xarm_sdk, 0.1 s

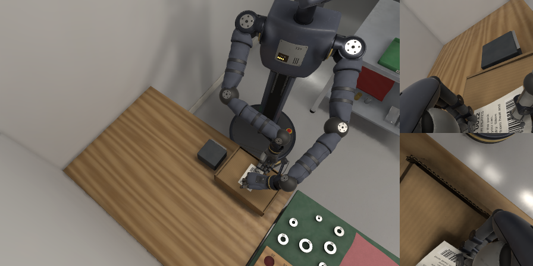R 576 41 117, 84 -25 -47, -45 14 -88, 0, tips 15 40 124, 21 50 125, 3 51 125, -13 47 122, -27 49 109. L 653 23 128, 2 -22 -97, -12 97 -22, 0, tips 15 -44 123, 21 -51 126, 5 -49 125, -12 -51 122, -27 -80 109. Base. Camera 1051 4 1386, -39 -21 -89, -39 92 -5
right.set_servo_cartesian([575.5, 40.9, 117.0, -118.2, 0.2, -106.6])
right.set_gripper_position(0)
right.move_thumb(14.9, 39.6, 123.9)
right.move_index(21.2, 49.6, 125.4)
right.move_middle(3.4, 50.7, 125.0)
right.move_ring(-12.7, 47.2, 121.9)
right.move_little(-27.3, 49.1, 109.3)
left.set_servo_cartesian([652.6, 23.1, 128.0, -167.1, -0.2, -173.1])
left.set_gripper_position(0)
left.move_thumb(14.6, -43.6, 123.3)
left.move_index(21.3, -50.9, 125.6)
left.move_middle(4.6, -49.3, 124.6)
left.move_ring(-12.5, -50.9, 121.7)
left.move_little(-27.4, -79.6, 109.1)
base.move(0.0, 0.0, 0.0)

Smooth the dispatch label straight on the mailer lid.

right.set_servo_cartesian([575.7, 40.8, 117.2, -118.2, 0.2, -106.6])
right.move_thumb(15.9, 55.5, 117.9)
right.move_index(20.0, 39.4, 121.3)
right.move_middle(4.5, 46.5, 123.1)
right.move_ring(-12.7, 47.1, 121.9)
left.set_servo_cartesian([652.8, 22.0, 125.3, -167.1, -0.2, -173.1])
left.move_thumb(16.8, -57.2, 117.6)
left.move_index(20.1, -41.1, 121.5)
left.move_middle(4.3, -46.7, 123.5)
left.move_ring(-12.5, -51.2, 121.6)
left.move_little(-27.4, -78.6, 109.1)
